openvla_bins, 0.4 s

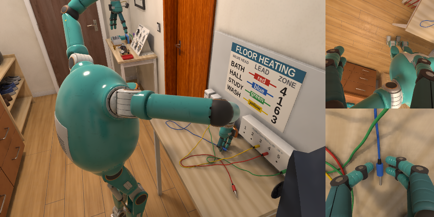R 316 202 1073, 2 83 55, 70 -41 59, 22, tips 0 -20 145, 12 19 146, -12 19 146. L -255 -468 1204, 3 83 55, 63 41 -66, 126, tips 0 75 145, 12 -74 147, -12 -74 147. Base. Camera 786, -3 -83 -55

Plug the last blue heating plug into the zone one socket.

128 130 129 128 128 128 34 128 131 128 128 124 128 128 125 127 128 128 128 128 128 128 255 128 128 128 128 128 128 128 128 128 128 128 128
